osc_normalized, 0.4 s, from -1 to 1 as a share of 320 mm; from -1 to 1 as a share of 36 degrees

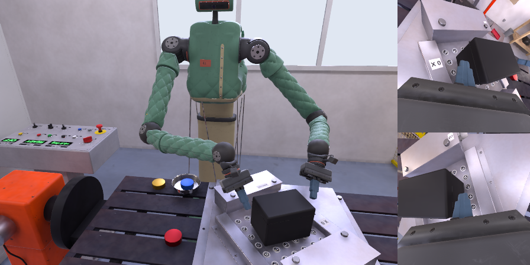R 859 206 179, 43 46 -78, 51 -84 -21, 0. L 755 461 172, 80 -19 -57, 0 -95 32, 0. Camera 1592 156 793, -90 -15 -41, -16 99 -2

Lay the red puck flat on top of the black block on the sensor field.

[-0.034, -0.251, 0.072, 0.008, -0.090, 0.053, 0.10, -0.203, 0.129, 0.150, 0.003, 0.001, -0.004, 0.27]
